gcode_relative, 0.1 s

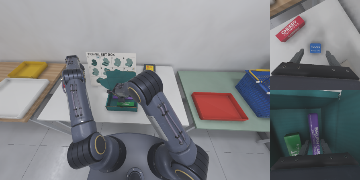R 461 149 25, 34 2 -94, 94 6 34, 41. L 639 600 70, 21 33 -92, 84 -54 0, 78. Base. Camera 47 10 710, 59 6 -80, 10 -99 0

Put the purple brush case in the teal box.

T1 G91 G1 X0.0 Y0.0 Z0.0 A0.0 B0.0 C0.0 S44.0
T2 G91 G1 X1.5 Y2.2 Z-7.4 A-0.1 B0.0 C0.8 S74.7
